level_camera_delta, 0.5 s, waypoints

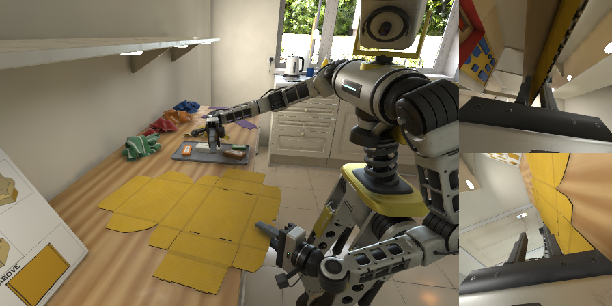R -53 383 938, 3 19 -98, 9 98 19, 34. L 96 485 596, -70 0 72, 0 -100 0, 19. Base. Camera 487, 1 40 92, 100 -2 0

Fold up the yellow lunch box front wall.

R500500500 L500500500500500500481 B500500500
